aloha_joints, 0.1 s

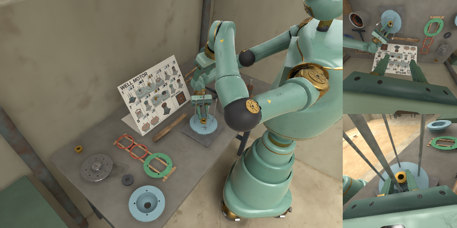R joints 57 -6 -79 34 -78 85 -131, 407 134 94, -47 77 -43, 85 52 0, 30. L joints 109 63 -78 125 134 -110 74, 407 240 433, 31 -15 -94, 42 91 -1, 55. Torso joints 408. Base. Camera 182 960 952, 32 -63 -70, -90 -44 -1
[1.904, 1.107, -1.364, 2.184, 2.331, -1.922, 1.293, 0.50, 1.001, -0.096, -1.381, 0.586, -1.364, 1.479, -2.284, 0.27, 0.408, 0.000, 0.000, 0.000]

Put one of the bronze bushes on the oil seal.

[1.905, 1.106, -1.364, 2.184, 2.331, -1.922, 1.294, 0.50, 1.027, -0.019, -1.375, 0.714, -1.366, 1.471, -2.210, 0.27, 0.408, 0.000, 0.000, 0.000]
